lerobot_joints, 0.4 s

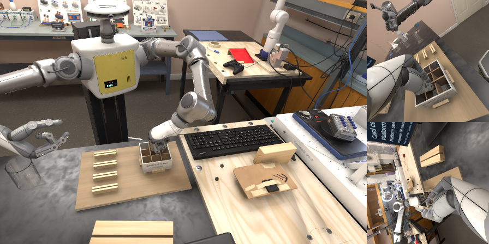R joints 31 90 -25 85 -23 63 -114, 589 -385 247, 6 99 16, 62 9 -78, 10, tips 15 32 134, 16 69 135, 7 47 80, -11 44 71. L joints 111 22 -125 53 3 65 86, 667 -107 64, -1 -1 -100, 34 94 -1, 0, tips 17 -42 135, 18 -55 136, 7 -48 68, -12 -47 60. Torso joints 631. Base. Camera 1118 -436 657, -56 55 -62, 64 76 9
{"right_j1.pos": 30.8, "right_j2.pos": 90.1, "right_j3.pos": -24.5, "right_j4.pos": 85.4, "right_j5.pos": -23.3, "right_j6.pos": 63.4, "right_j7.pos": -113.7, "right_grip.pos": 10, "right_thumb_x.pos": 15.5, "right_thumb_y.pos": 31.9, "right_thumb_z.pos": 134.5, "right_index_x.pos": 16.4, "right_index_y.pos": 69.3, "right_index_z.pos": 135.5, "right_middle_x.pos": 6.9, "right_middle_y.pos": 46.8, "right_middle_z.pos": 79.7, "right_ring_x.pos": -10.9, "right_ring_y.pos": 43.6, "right_ring_z.pos": 70.8, "left_j1.pos": 111.0, "left_j2.pos": 22.3, "left_j3.pos": -125.2, "left_j4.pos": 53.4, "left_j5.pos": 2.9, "left_j6.pos": 64.7, "left_j7.pos": 86.4, "left_grip.pos": 0, "left_thumb_x.pos": 17.0, "left_thumb_y.pos": -41.6, "left_thumb_z.pos": 135.2, "left_index_x.pos": 17.9, "left_index_y.pos": -55.4, "left_index_z.pos": 135.6, "left_middle_x.pos": 7.0, "left_middle_y.pos": -48.2, "left_middle_z.pos": 68.1, "left_ring_x.pos": -11.6, "left_ring_y.pos": -46.6, "left_ring_z.pos": 60.2, "t1.pos": 630.7, "forward.pos": 0.0, "left.pos": 0.0, "turn_left.pos": 0.0}

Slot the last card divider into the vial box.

{"right_j1.pos": 30.7, "right_j2.pos": 90.1, "right_j3.pos": -24.5, "right_j4.pos": 85.4, "right_j5.pos": -23.3, "right_j6.pos": 63.4, "right_j7.pos": -113.7, "right_grip.pos": 9, "right_thumb_x.pos": 15.8, "right_thumb_y.pos": 31.9, "right_thumb_z.pos": 134.5, "right_index_x.pos": 16.9, "right_index_y.pos": 68.4, "right_index_z.pos": 135.5, "right_middle_x.pos": 6.8, "right_middle_y.pos": 46.9, "right_middle_z.pos": 79.7, "right_ring_x.pos": -10.9, "right_ring_y.pos": 43.6, "right_ring_z.pos": 70.9, "left_j1.pos": 110.8, "left_j2.pos": 22.1, "left_j3.pos": -125.2, "left_j4.pos": 53.4, "left_j5.pos": 2.9, "left_j6.pos": 64.4, "left_j7.pos": 86.4, "left_grip.pos": 0, "left_thumb_x.pos": 18.0, "left_thumb_y.pos": -49.5, "left_thumb_z.pos": 132.2, "left_index_x.pos": 18.9, "left_index_y.pos": -49.3, "left_index_z.pos": 133.6, "left_middle_x.pos": 7.0, "left_middle_y.pos": -48.2, "left_middle_z.pos": 68.1, "left_ring_x.pos": -11.6, "left_ring_y.pos": -46.7, "left_ring_z.pos": 60.2, "t1.pos": 630.8, "forward.pos": 0.0, "left.pos": -0.1, "turn_left.pos": 0.0}
